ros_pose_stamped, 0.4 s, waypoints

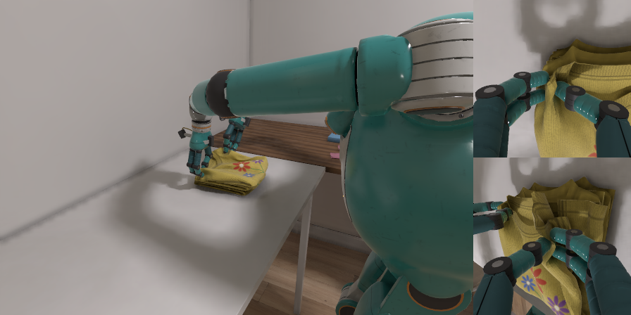R 557 -139 876, 7 57 -82, 6 -82 -57, 0, tips 0 -9 146, 12 5 147, -12 6 148. L 578 -2 843, 10 -5 -99, 0 -100 5, 5, tips 0 10 142, 12 -11 144, -12 -13 145. Base. Camera 67 694 1229, 44 -82 -37, -88 -48 -1
right_pose: {position: {x: 0.5574, y: -0.1391, z: 0.8763}, orientation: {x: -0.953, y: -0.016, z: -0.043, w: 0.298}}
right_gripper: {position: 0.0000}
right_thumb: {thumb_x: 0.0000, thumb_y: -0.0090, thumb_z: 0.1462}
right_index: {index_x: 0.0115, index_y: 0.0055, index_z: 0.1470}
right_middle: {middle_x: -0.0115, middle_y: 0.0060, middle_z: 0.1477}
left_pose: {position: {x: 0.5782, y: -0.0016, z: 0.8427}, orientation: {x: 0.998, y: 0.003, z: 0.051, w: 0.025}}
left_gripper: {position: 0.0045}
left_thumb: {thumb_x: 0.0000, thumb_y: 0.0095, thumb_z: 0.1417}
left_index: {index_x: 0.0115, index_y: -0.0114, index_z: 0.1442}
left_middle: {middle_x: -0.0115, middle_y: -0.0129, middle_z: 0.1446}
base: {forward: 0.0000, left: 0.0000, turn_left: 0.000}

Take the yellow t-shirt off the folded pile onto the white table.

right_pose: {position: {x: 0.5545, y: -0.1338, z: 0.8763}, orientation: {x: -0.953, y: -0.016, z: -0.043, w: 0.298}}
right_thumb: {thumb_x: 0.0000, thumb_y: 0.0171, thumb_z: 0.1316}
right_index: {index_x: 0.0115, index_y: -0.0133, index_z: 0.1372}
right_middle: {middle_x: -0.0115, middle_y: -0.0150, middle_z: 0.1368}
left_pose: {position: {x: 0.5781, y: 0.0029, z: 0.8427}, orientation: {x: 0.998, y: 0.000, z: 0.051, w: 0.044}}
left_gripper: {position: 0.0000}
left_thumb: {thumb_x: 0.0000, thumb_y: 0.0049, thumb_z: 0.1417}
left_index: {index_x: 0.0115, index_y: -0.0071, index_z: 0.1443}
left_middle: {middle_x: -0.0115, middle_y: -0.0064, middle_z: 0.1438}
base: {forward: 0.0000, left: 0.0004, turn_left: 0.000}
